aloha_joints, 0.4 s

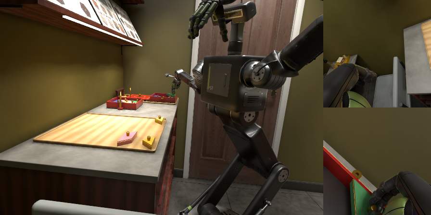R joints 131 132 -81 61 26 -67 29, -104 -882 934, -1 -14 -99, -32 -94 14, 3, tips 15 38 124, 24 57 125, 6 54 125, -10 43 56, -22 42 51. L joints 7 130 38 113 122 -78 43, 340 253 1276, 0 0 -100, -100 0 0, 96, tips 15 12 123, 21 -106 124, 4 -106 125, -13 -107 122, -28 -104 102. Torso joints 404. Base. Camera 705 789 1196, -38 -90 -22, -93 38 4
[0.123, 2.271, 0.662, 1.976, 2.130, -1.362, 0.750, 1.00, 0.015, 0.012, 0.123, 0.021, -0.106, 0.124, 0.004, -0.106, 0.125, -0.013, -0.107, 0.122, -0.028, -0.104, 0.102, 2.284, 2.304, -1.412, 1.063, 0.448, -1.173, 0.509, 0.03, 0.015, 0.038, 0.124, 0.024, 0.057, 0.125, 0.006, 0.054, 0.125, -0.010, 0.043, 0.056, -0.022, 0.042, 0.051, 0.404, 0.000, 0.000, 0.000]

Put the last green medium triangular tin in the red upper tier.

[0.123, 2.270, 0.662, 1.976, 2.130, -1.362, 0.749, 1.00, 0.015, 0.012, 0.123, 0.021, -0.106, 0.124, 0.004, -0.106, 0.125, -0.013, -0.107, 0.122, -0.028, -0.104, 0.102, 2.279, 2.297, -1.410, 1.047, 0.455, -1.168, 0.493, 0.00, 0.017, 0.051, 0.120, 0.021, 0.047, 0.121, 0.006, 0.051, 0.124, -0.011, 0.042, 0.056, -0.021, 0.042, 0.051, 0.404, 0.000, 0.000, 0.000]
